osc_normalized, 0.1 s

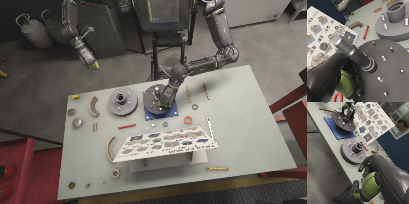R 320 -402 1014, 1 -1 -100, 77 64 0, 15, tips 17 26 106, 17 68 108, 6 44 74, -10 40 66, -21 39 60. L 499 19 923, -1 -1 -100, -83 56 0, 2, tips 18 -35 106, 18 -59 107, 7 -44 72, -10 -40 64, -21 -39 58. Base. Camera 857 77 1761, -39 -14 -91, -9 99 -11

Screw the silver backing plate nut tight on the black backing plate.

[0.000, 0.000, 0.000, 0.000, 0.000, 0.000, 0.70, 0.000, 0.000, 0.000, 0.000, 0.000, 0.000, 0.000, 0.000, 0.000, 0.000, 0.000, 0.000, 0.000, 0.000, 0.000, 0.002, 0.000, 0.000, 0.011, -0.001, -0.275, 1.00, 0.000, 0.000, 0.000, -0.003, 0.007, 0.000, 0.000, -0.004, -0.006, -0.001, 0.001, -0.006, 0.000, 0.000, 0.000, 0.000, 0.000, 0.000]
